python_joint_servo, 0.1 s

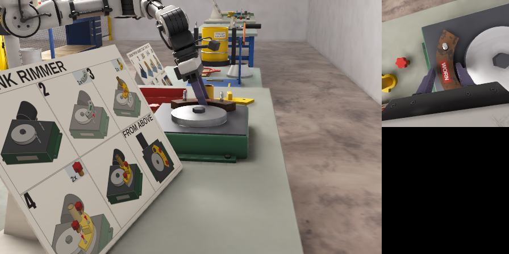R joints -36 98 97 101 -78 -72 113, 819 -120 83, 36 0 -93, 0 -100 0, 51. Torso joints 663. Base. Camera 929 -1251 369, -12 94 -31, 99 13 -1
arm.servo_j([-0.635, 1.716, 1.697, 1.757, -1.353, -1.264, 1.964])
arm.gripper.move(0.051)
torso.move(0.663)
base.move(0.000, 0.000, 0.000)

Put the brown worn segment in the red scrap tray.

arm.servo_j([-0.634, 1.707, 1.705, 1.758, -1.341, -1.256, 1.960])
